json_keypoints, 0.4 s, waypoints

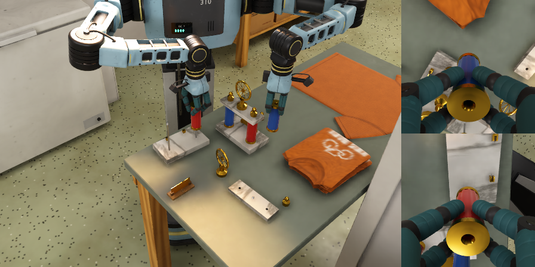R 290 -19 154, -1 0 -100, -89 -45 1, 7, tips 19 -11 130, 19 12 130, -19 12 130, -19 -12 130. L 406 208 220, 0 0 -100, 91 -42 0, 7, tips 19 12 130, 19 -12 130, -19 -12 130, -19 12 130. Base. Camera 1320 -154 985, -73 11 -67, 15 99 0
{"right": {"points": [291.5, -19.4, 273.9, 302.0, -12.8, 153.8, 278.2, -24.9, 154.0], "thumb": [19.1, -11.1, 130.1], "index": [18.6, 11.8, 130.2], "middle": [-18.6, 11.9, 130.2], "ring": [-18.6, -12.0, 130.1]}, "left": {"points": [405.7, 208.6, 340.2, 418.0, 202.8, 220.3, 393.4, 214.2, 220.2], "thumb": [19.2, 11.7, 130.1], "index": [18.6, -11.6, 130.1], "middle": [-18.6, -11.6, 129.9], "ring": [-18.6, 12.4, 130.1]}, "base": [0.0, 0.0, 0.000]}

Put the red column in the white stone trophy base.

{"right": {"points": [291.2, -19.6, 266.4, 298.9, -14.4, 146.3, 281.1, -23.5, 146.4], "thumb": [17.5, 1.2, 124.9], "index": [20.6, -9.1, 119.3], "middle": [-16.6, -10.0, 118.3], "ring": [-16.6, 10.0, 118.2]}, "left": {"points": [405.6, 208.4, 340.4, 414.7, 204.1, 220.4, 396.5, 212.5, 220.4], "thumb": [18.0, 0.5, 125.6], "index": [20.6, 9.3, 119.2], "middle": [-16.6, 9.3, 119.0], "ring": [-16.6, -9.6, 119.1]}, "base": [-0.2, 0.0, 0.000]}
